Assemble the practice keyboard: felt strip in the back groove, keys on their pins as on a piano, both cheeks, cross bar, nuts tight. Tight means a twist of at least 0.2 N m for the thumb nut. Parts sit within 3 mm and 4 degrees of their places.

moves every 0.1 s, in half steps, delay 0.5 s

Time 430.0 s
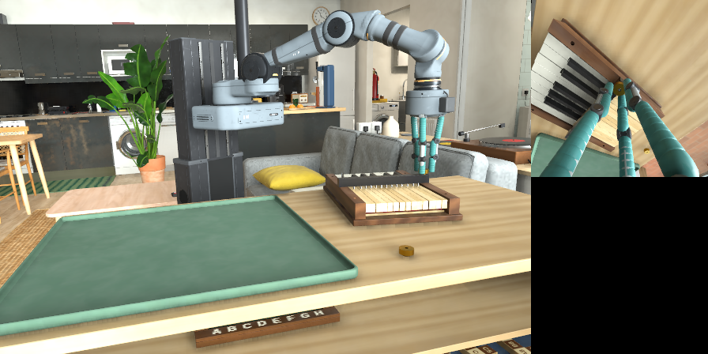C512 R603548502500600500600500495024e556457533

hold
R500498497497504500516
hold
R500498497500502500500
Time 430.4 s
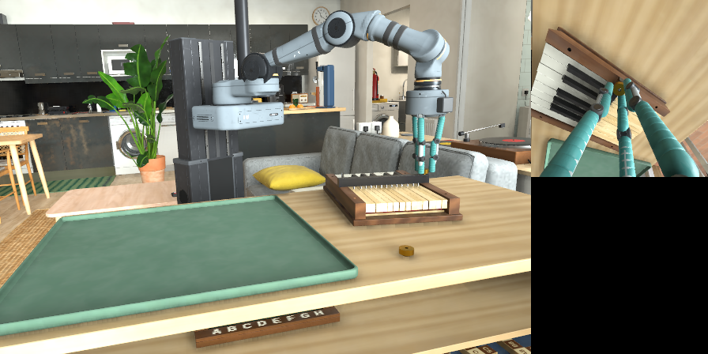C512 R603548502500600500599500485025e556457533

hold
hold
R502500504
hold
hold
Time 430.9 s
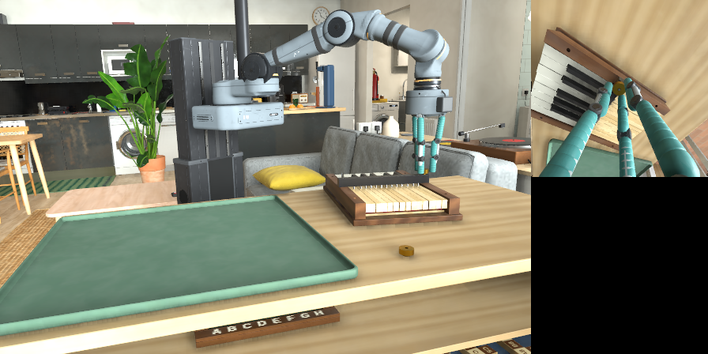C512 R603548502500600499599500483035e556456533

hold
R500494500
R499488499
R499482499
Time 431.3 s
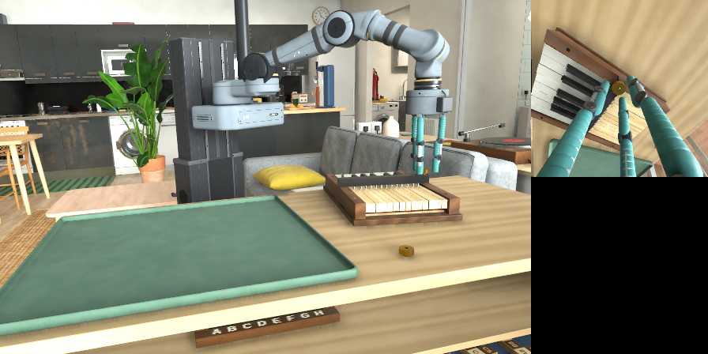C512 R603548502500600500598500483041e556456534

R496478496
R489482479497506497500
R480490457496514493500
R468500435494520489500
R462502421491522486500e452480461
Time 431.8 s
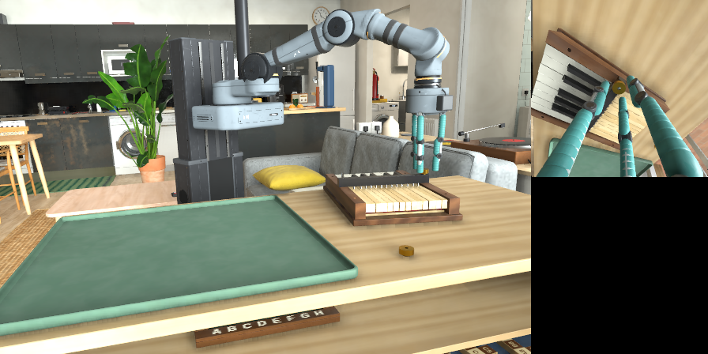C512 R603546502500600500599500483041e555455534

R460504419490524488500
R460502419490524488500
R460500422491524486500
R459498421491524486500
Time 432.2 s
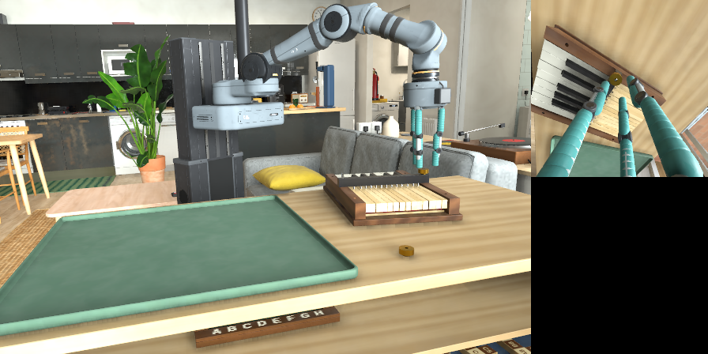C512 R600543496503600497597496476041e550451530

R458498422491524486500
R458502425490522488500
R461506425490522488500
R465510423491524486500
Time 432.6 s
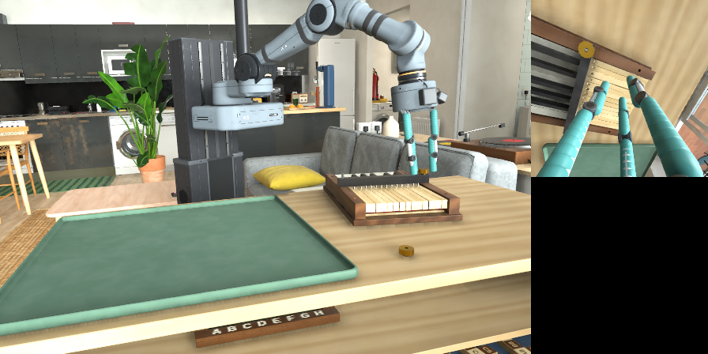C512 R590544478512599488590485460041e540448522

R462514421491526486500
R458516422490526488500
R456514424490524488500
R456514424488524486500
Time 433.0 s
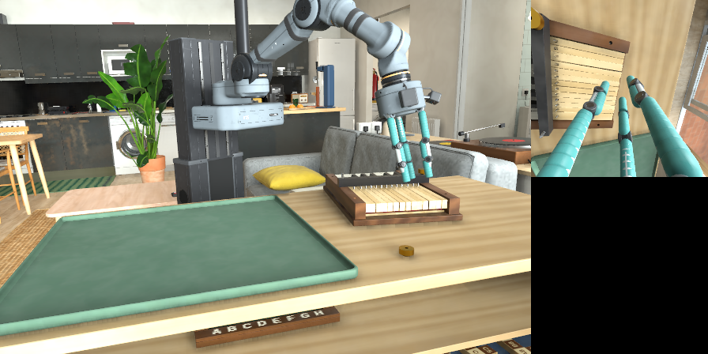C512 R582544463518596480581474448041e534447518

R458514422488524486500
R458514425491524486500
R464516433491520489500
R473520444493518490500
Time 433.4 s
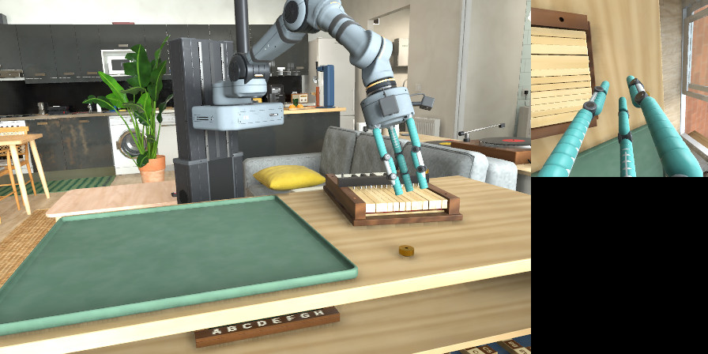C512 R573547447522593470567463436041e527449511

R489522465494512495500
R502524480496506496500
R510524490
R508524491
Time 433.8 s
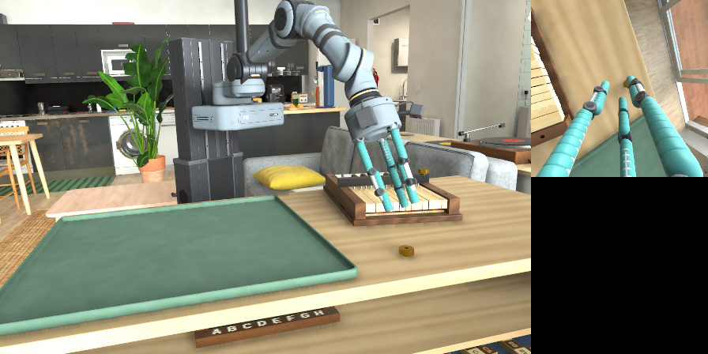C512 R563550430524588459550452428041e521455505

R507518493499502499500
R504512496
hold
hold
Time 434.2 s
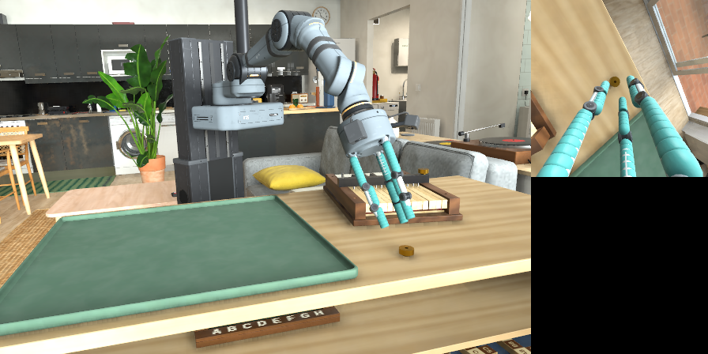C512 R560556421525585453540447425041e519463501

hold
R501500499
hold
hold
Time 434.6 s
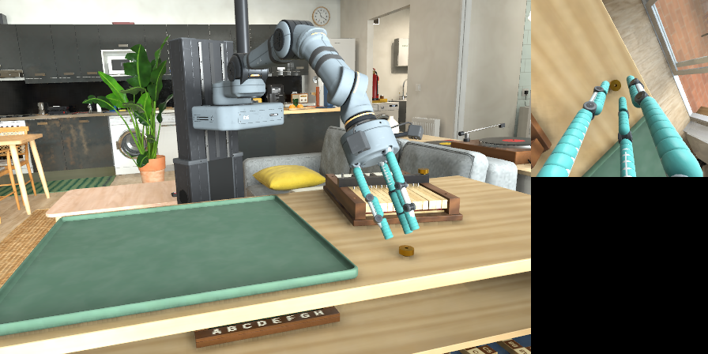C512 R561559420525584452539446425041e520466501

R500506497
R503512494
R504518490
R507520487
R508522488
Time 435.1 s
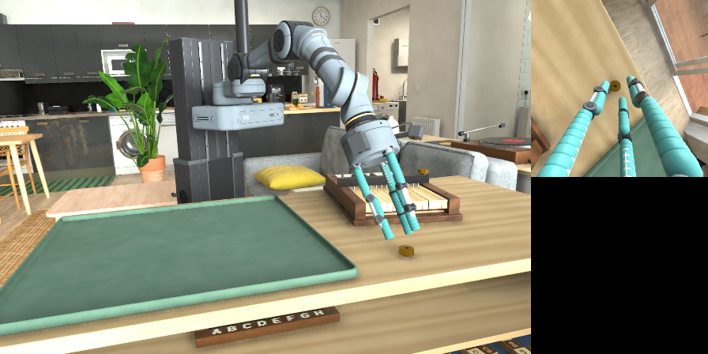C512 R561559420525584452539446425041e520467501

R510520490
R507514493
R503508494
hold
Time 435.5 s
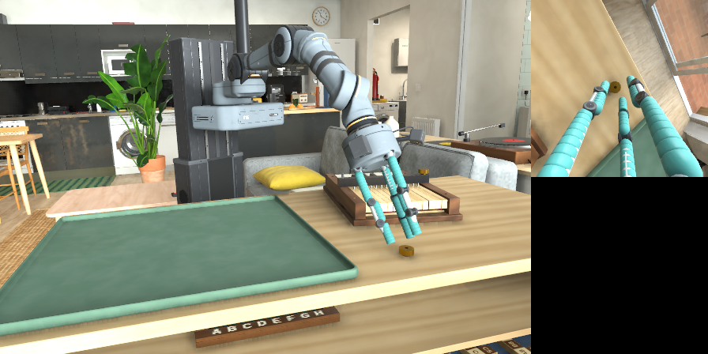C512 R562561419525584452539446425041e520470500

hold
hold
R501502501
R501504501
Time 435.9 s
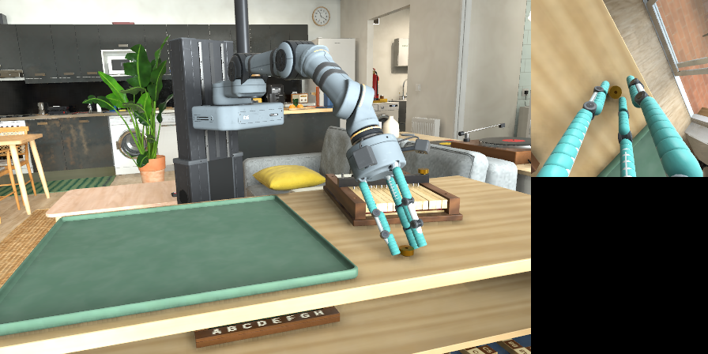C512 R563566416525584452539446425041e521479500

hold
hold
hold
R501504501500498500484
hold
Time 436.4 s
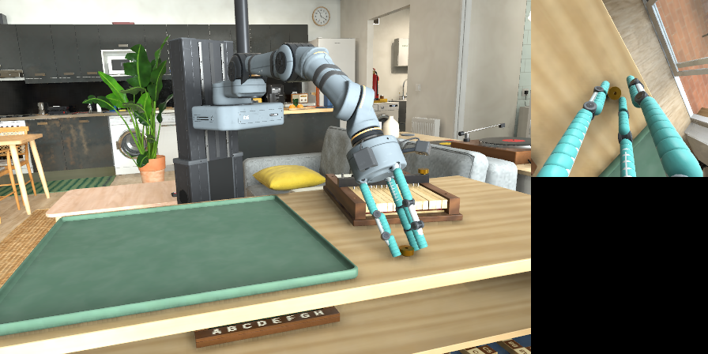C512 R564566416525584452539446426041e521480500

R500504500
hold
hold
hold
hold
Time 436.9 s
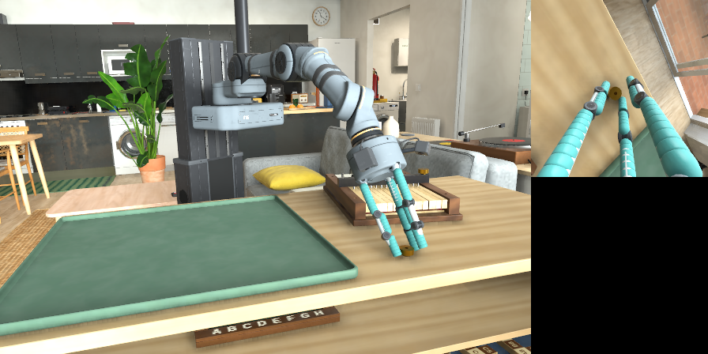C512 R564566417525584452540446426033e521479500

hold
hold
hold
hold
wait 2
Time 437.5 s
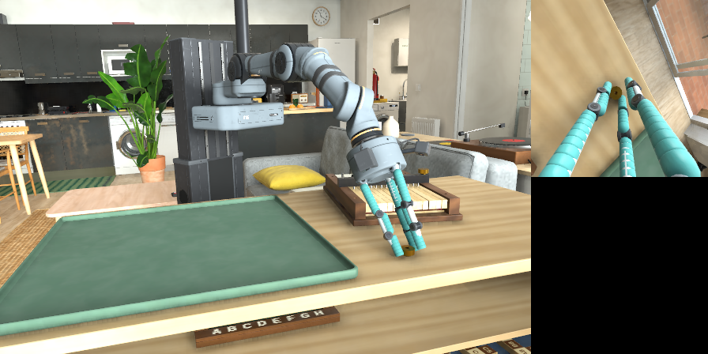C512 R564566416525584452540446426031e521479500

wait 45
R500500500
R500498500
R500494500
R501492501
R501490501
R500492503
R500494500
hold
hold
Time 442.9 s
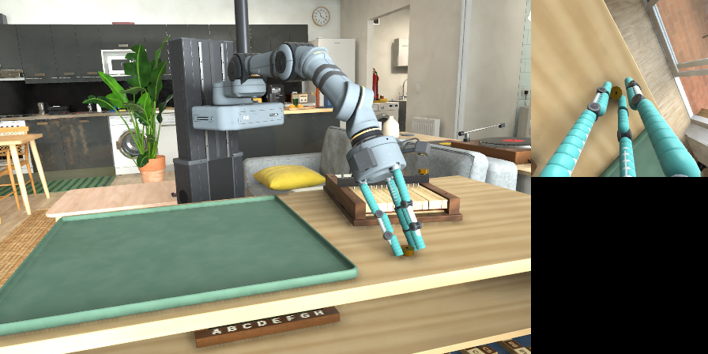C512 R564565416525584452540446426031e521478500

hold
R500498500
hold
hold
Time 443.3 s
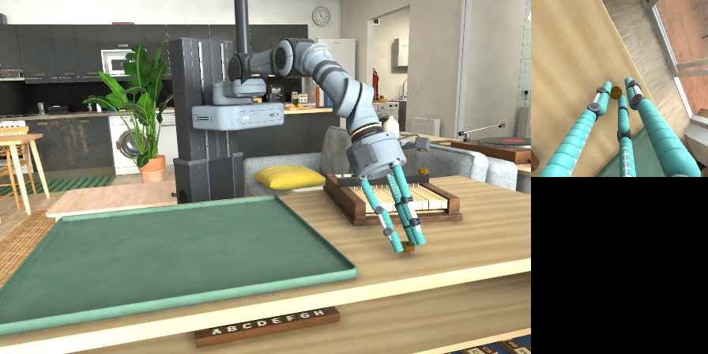C512 R564564417525584452540446426031e521477500

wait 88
R498494511500496500500
R494486524500490500500
R486478536500484500500
R480472542501480501500
R479468543501478501500e446450502
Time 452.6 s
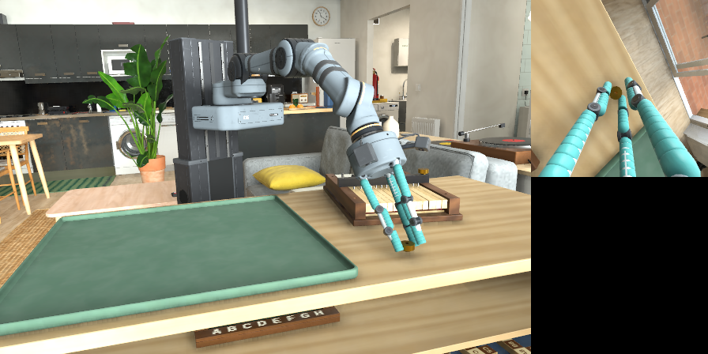C512 R564564417525584452540446426031e521477500

R479470543503476500500
R479474543503476500500
R485476546501474499500
R490478548501474499500
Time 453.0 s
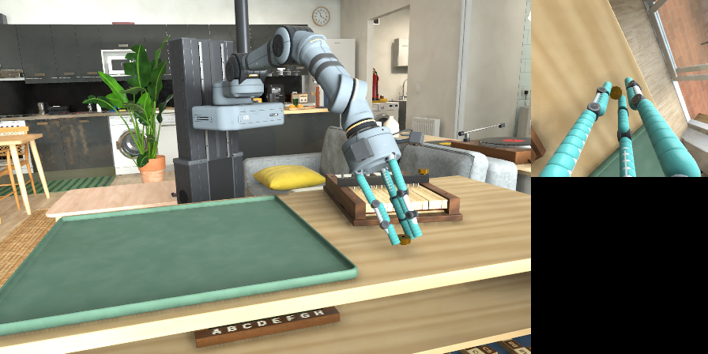C512 R562560422529584454546445430031e516464500

R491480551503472500500
R491482551503472500500
R492482553501472499500
R493482554501472499500
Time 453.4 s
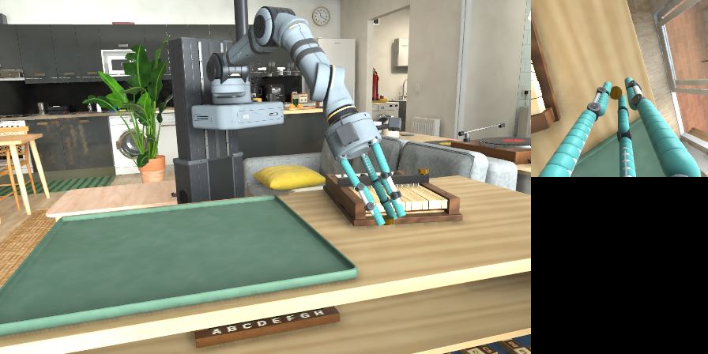C512 R558555430535584458556446438031e507458502

R492482553503474500500
R492484550503474500500
R492484547503472500500
R490484548501472499500
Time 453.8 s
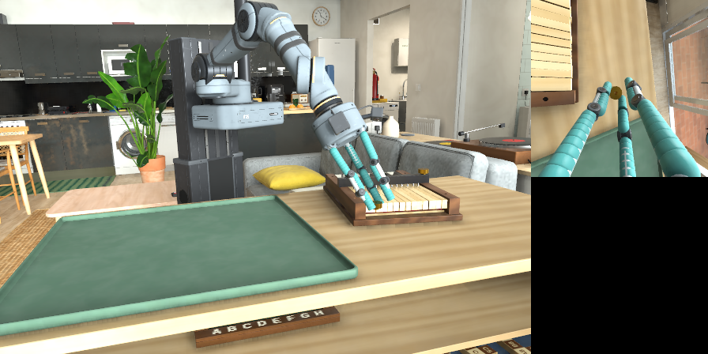C512 R555550443543584467569446452031e495453508

R491482551501472499500
R491482554503474500500
R491482554503474500500
R493490554503476500500
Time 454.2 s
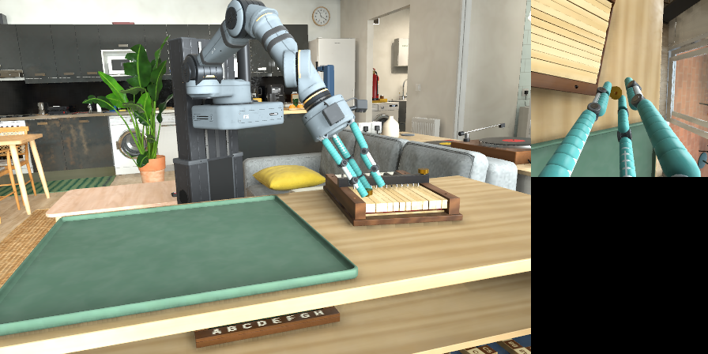C512 R553546454548584476577446466031e489451512

R495494555501480499500
R496496557500482500500
R498496558501482501500
R501496558501482501500
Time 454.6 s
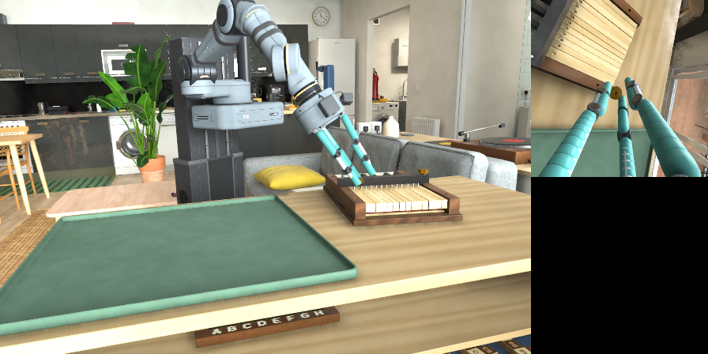C512 R551542465552584486582446481031e484447516

R504500558500482500500
R502498559501484499500
R498496555503484500500
R495496550501484501500
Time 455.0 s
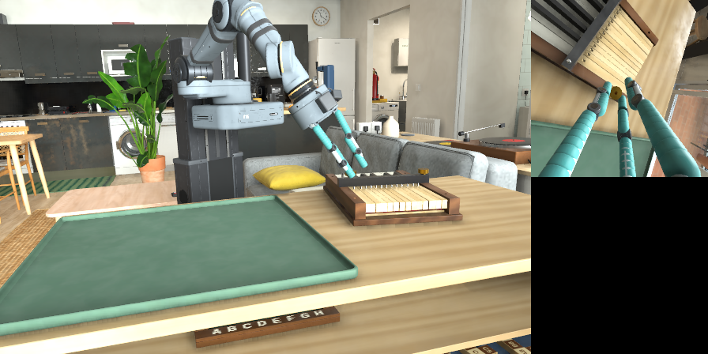C512 R550541476554584493584446492031e482445520

R497498544501486501500
R498496534500490500500
R498496526500494500500
R499498513501496499500
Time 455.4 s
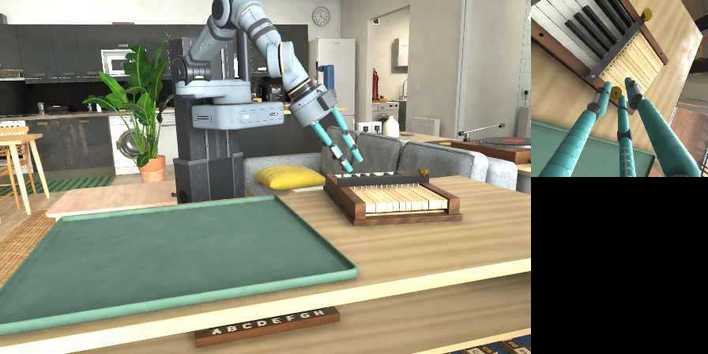C512 R551540490554584501584446504031e481442526

hold
hold
hold
hold
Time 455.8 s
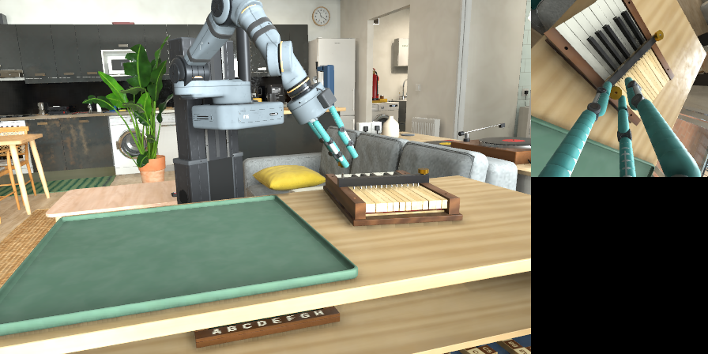C512 R550539499554584506583446512031e480440530

hold
hold
hold
hold
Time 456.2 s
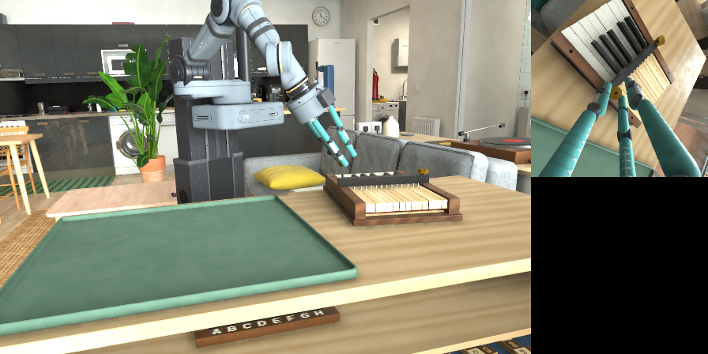C512 R550539499554584507583445512031e480441529

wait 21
R500502500
R500506500
R501510501500500503500
R501512501
R503512500
R501510499
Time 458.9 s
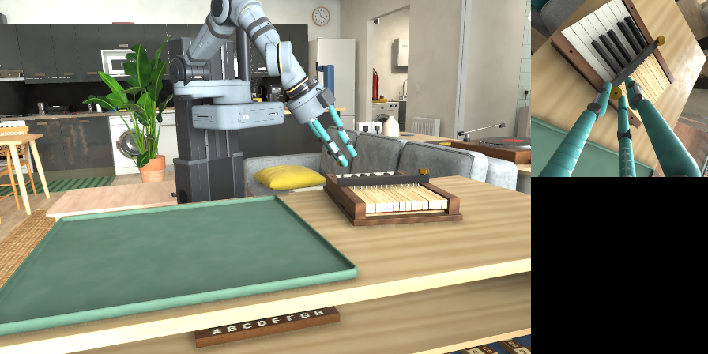C512 R550539500554584507583445512031e480441529

R500508500
R500506500
hold
hold
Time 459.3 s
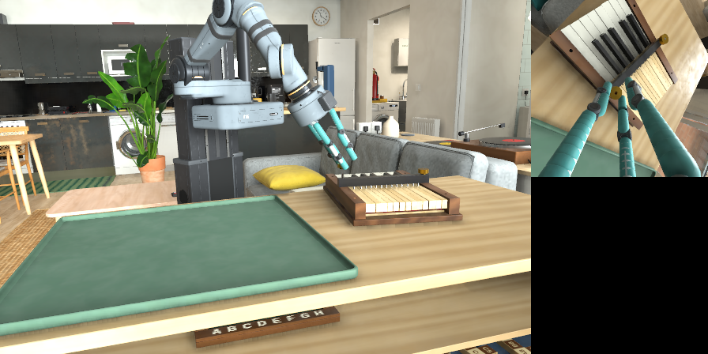C512 R551542500553585507584447512031e481442529

hold
hold
hold
hold
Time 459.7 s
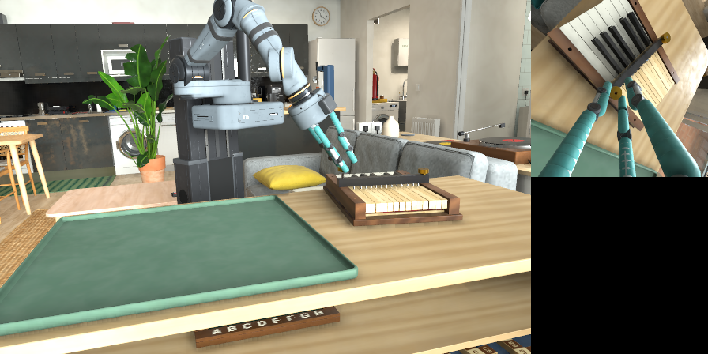C512 R551543500553584507584446512031e482443528

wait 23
R499500501
R499502501
R499502501
hold
hold
hold
hold
hold
hold
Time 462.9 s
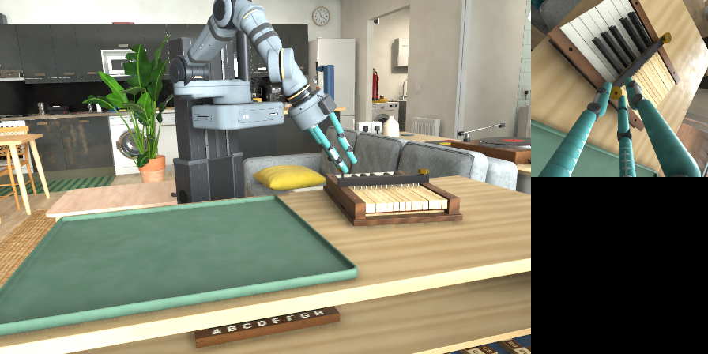C512 R550544500553584507584446512031e482443528

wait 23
R501500501
R501502501
hold
R500502500
R500502500
R500504500
hold
hold
R499504501
hold
hold
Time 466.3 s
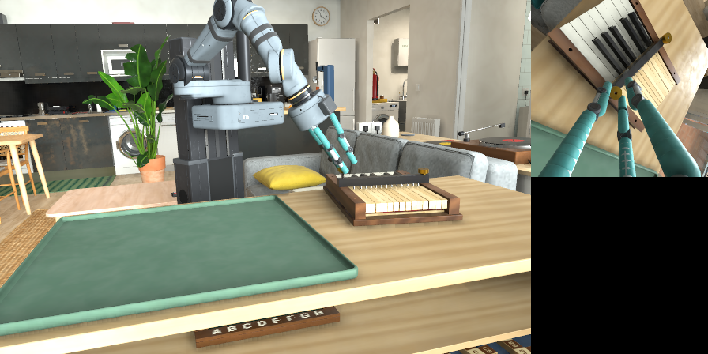C512 R551544500553584507583446512031e482443529

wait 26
R500504500
hold
hold
hold
R500504497
R498506496
hold
R500506497
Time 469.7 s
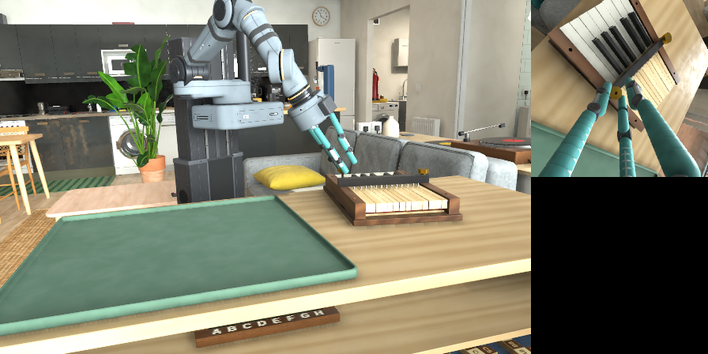C512 R551544500553584507583446512031e482443529

hold
hold
hold
hold
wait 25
